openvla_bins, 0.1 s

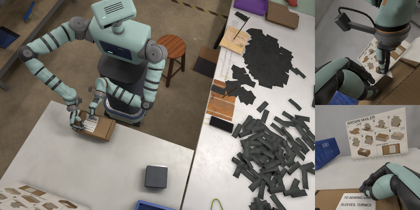R -428 133 1157, 66 64 40, -50 77 -41, 0, tips 11 43 102, 17 38 103, 3 40 103. L -387 65 1180, -20 90 38, 10 -37 92, 6, tips 14 -27 105, 18 -45 105, 3 -47 105. Base. Camera 1992, 10 -41 -91

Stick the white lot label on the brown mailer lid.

128 128 128 128 128 128 0 128 128 128 128 128 128 128 128 128 129 127 128 132 129 128 38 128 125 128 128 131 128 128 131 128 128 128 128
